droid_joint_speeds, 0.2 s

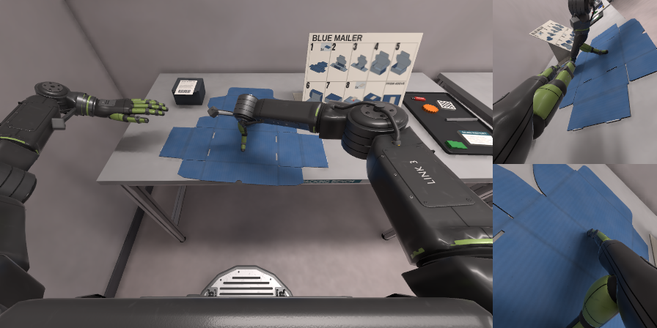R joints 86 7 -102 66 -124 64 -104, 620 8 814, -3 0 -100, 100 -7 -3, 96, tips 15 -37 106, 27 143 97, 2 155 101, -17 145 97, -38 124 84. L joints 70 49 -58 42 129 -87 -88, 569 350 895, 10 -38 -92, -23 89 -39, 29, tips 55 -104 74, 26 -143 97, 5 -153 102, -18 -145 97, -40 -123 85. Torso joints 347. Base. Head 0 52. Camera 98 2 1309, 61 0 -79, 0 -100 0

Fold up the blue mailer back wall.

[0.03, 0.15, -0.03, 0.41, -0.08, 0.09, 0.20, 0.00, 0.000, 0.000, 0.000, 0.000, 0.000, 0.000, 0.022, 0.002, -0.006, 0.000, 0.000, 0.000, 0.000, 0.000, 0.000, 0.00, 0.00, 0.00, 0.00, 0.00, 0.00, 0.00, 0.69, 0.000, 0.000, 0.000, 0.000, 0.000, 0.000, 0.000, 0.000, 0.000, 0.000, 0.000, 0.000, 0.000, 0.000, 0.000, 0.000, 0.000, 0.000, 0.00, 0.00, 0.00]
